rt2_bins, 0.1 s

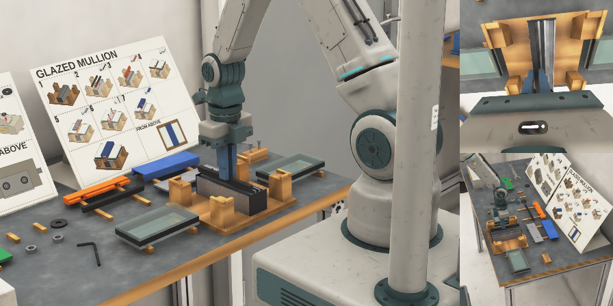R 496 -28 938, 0 0 -100, 2 -100 0, 10. Base. Camera -608 947 1558, 70 -62 -36, -67 -74 -3

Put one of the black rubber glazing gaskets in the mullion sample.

0 128 129 126 128 128 128 255 128 128 128
